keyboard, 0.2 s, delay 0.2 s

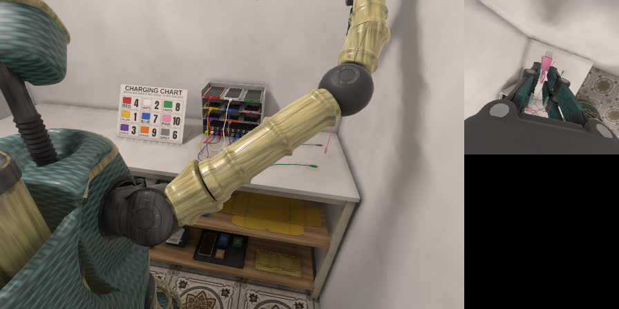R 438 91 965, 18 95 27, -12 29 -95, 15. Base. Camera 1392, 1 54 84, 100 -3 0

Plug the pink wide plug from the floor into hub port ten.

> x9
